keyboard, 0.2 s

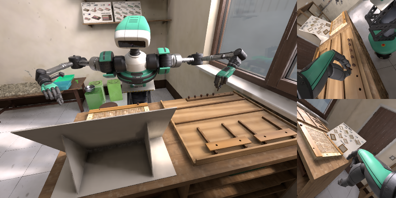R -510 362 643, 35 88 -33, 63 -48 -60, 50, tips 15 2 124, 15 91 125, 6 44 74, -9 40 66, -21 40 59. L 457 386 819, 0 100 0, 91 0 41, 6, tips 15 -36 124, 23 -56 125, 7 -57 126, -10 -41 57, -22 -41 51. Base. Camera 476, -2 49 87, 100 4 0

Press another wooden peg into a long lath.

R> x1 L> a41 r5 s20 e1 x6 thumb 0 -1 -1 ring -1 -1 -1
